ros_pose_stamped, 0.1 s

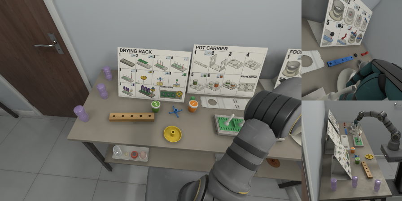R 447 -436 183, 1 0 -100, 37 -93 0, 7, tips 13 24 105, 14 52 106, 6 37 59. Base. Head 5 50. Camera 16 165 679, 64 6 -77, 9 -100 0
pose: {position: {x: 0.4472, y: -0.4363, z: 0.1832}, orientation: {x: -0.982, y: -0.191, z: -0.004, w: 0.001}}
gripper: {position: 0.0072}
thumb: {thumb_x: 0.0126, thumb_y: 0.0244, thumb_z: 0.1051}
index: {index_x: 0.0136, index_y: 0.0517, index_z: 0.1055}
middle: {middle_x: 0.0056, middle_y: 0.0367, middle_z: 0.0592}
base: {forward: 0.0000, left: 0.0000, turn_left: 0.000}
head: {pan: 0.087, tilt: 0.873}

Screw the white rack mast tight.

pose: {position: {x: 0.4471, y: -0.4363, z: 0.1831}, orientation: {x: -0.982, y: -0.191, z: -0.004, w: 0.001}}
gripper: {position: 0.0035}
thumb: {thumb_x: 0.0033, thumb_y: 0.0280, thumb_z: 0.1051}
index: {index_x: 0.0223, index_y: 0.0491, index_z: 0.1055}
middle: {middle_x: 0.0056, middle_y: 0.0367, middle_z: 0.0584}
head: {pan: 0.087, tilt: 0.874}
